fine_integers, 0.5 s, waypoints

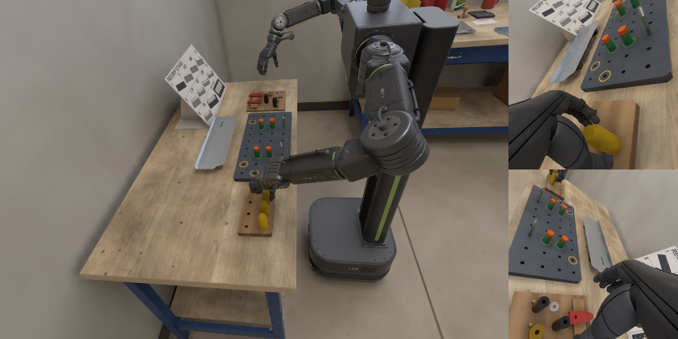R 421 -344 1036, 0 0 -100, 58 82 0, 81, tips 13 -10 103, 18 89 104, 3 90 105, -11 90 102, -24 88 86. L 388 352 912, 0 0 -100, -71 70 0, 40, tips 12 -13 104, 20 -65 105, 6 -65 105, -8 -34 56, -18 -33 49. Base. Camera 273 950 1593, 17 -72 -68, -99 -13 -11
42078,-34435,103569,-9481,-29944,-27,8060,1265,-1048,10326,1769,8907,10424,334,8966,10526,-1052,8994,10217,-2364,8788,8573,38756,35158,91231,12131,-28926,47,3990,1227,-1276,10409,1968,-6520,10531,558,-6532,10513,-812,-3376,5565,-1822,-3295,4944,0,0,0

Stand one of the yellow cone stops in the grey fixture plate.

42103,-34427,103566,-9481,-29942,-45,8060,1252,-1034,10330,1776,8898,10428,330,8961,10529,-1056,8989,10218,-2368,8783,8577,38762,35164,91254,12130,-28928,51,2334,1231,-1989,10415,1966,-5538,10532,556,-5554,10513,-818,-3385,5514,-1797,-3275,4900,10,-4,4
